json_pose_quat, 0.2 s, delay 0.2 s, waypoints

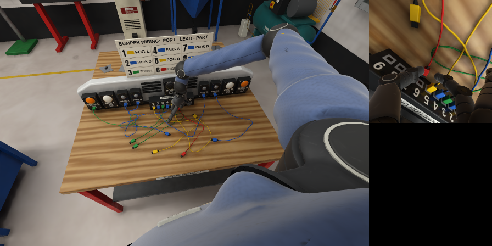R 803 -401 901, 22 -6 -97, -33 94 -13, 77, tips 0 -26 177, 15 126 155, -15 20 178. Base. Head -30 53. Camera 123 -45 1751, 52 -30 -80, -51 -86 0
{"arm": {"position": [0.803, -0.401, 0.901], "rotation": [0.106, -0.172, 0.978, -0.048], "gripper": 0.077, "thumb": [0.000, -0.026, 0.177], "index": [0.015, 0.126, 0.155], "middle": [-0.015, 0.020, 0.178]}, "base": [0.000, 0.000, 0.000], "head": [-0.532, 0.918]}

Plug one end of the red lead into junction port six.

{"arm": {"position": [0.807, -0.413, 0.914], "rotation": [0.124, -0.201, 0.971, -0.024], "index": [0.015, 0.125, 0.156], "middle": [-0.015, 0.021, 0.178]}, "base": [0.000, 0.000, 0.001]}
